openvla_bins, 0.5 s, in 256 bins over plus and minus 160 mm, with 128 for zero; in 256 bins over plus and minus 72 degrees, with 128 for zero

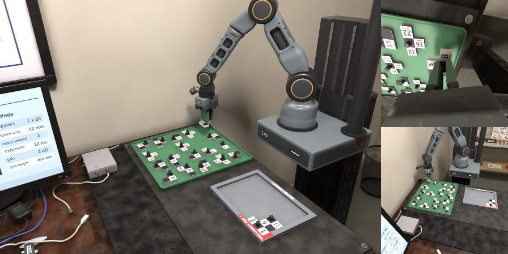R 73 -43 1372, 3 89 46, 69 -35 64, 11. Base. Camera 1441, -4 -89 -45

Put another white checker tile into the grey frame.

147 164 42 128 129 129 0 128 128 128
